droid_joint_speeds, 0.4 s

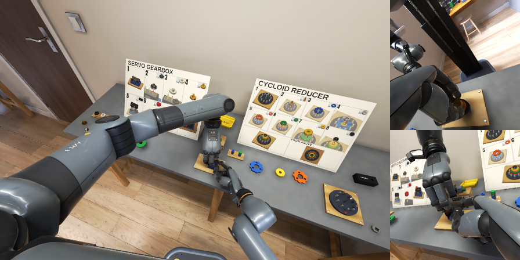R joints -22 22 -39 112 -5 -17 76, 419 -16 39, 20 80 -56, 98 -22 3, 0, tips 35 77 94, 29 110 121, 6 40 65, -13 38 59. L joints 61 19 -65 66 96 -100 -115, 494 12 63, 0 0 -100, 99 16 0, 16, tips 16 -28 124, 25 -60 124, 6 -61 124, -13 -41 60. Torso joints 721. Base. Camera 125 10 671, 63 9 -77, 14 -99 0

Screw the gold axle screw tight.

[0.00, 0.00, 0.00, 0.00, 0.00, 0.00, 0.00, 1.00, 0.000, 0.000, 0.000, 0.000, 0.000, 0.000, 0.000, 0.000, 0.000, 0.000, 0.000, 0.000, -0.35, 0.53, 0.22, 0.73, 0.02, 0.83, 1.41, 0.68, 0.002, 0.012, 0.000, 0.003, -0.022, 0.001, 0.000, -0.019, 0.002, 0.000, 0.000, 0.010, -0.001, 0.000, 0.000, 0.000]
